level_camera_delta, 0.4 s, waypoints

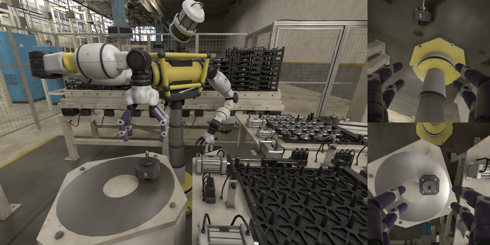R -184 340 762, 0 100 0, 100 0 -3, 141, tips 29 -83 235, 29 84 235, -29 83 234, -29 -83 235. L 188 901 1587, -35 93 4, 33 17 -93, 158, tips 30 92 235, 29 -92 235, -29 -92 235, -29 91 234. Camera 1341, 0 34 94, 100 0 0

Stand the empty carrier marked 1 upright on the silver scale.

R501500500500499500499t500500500i500500500m500500500r500500500 L470560550540443515501t500499500i500500500m500500500r500500500
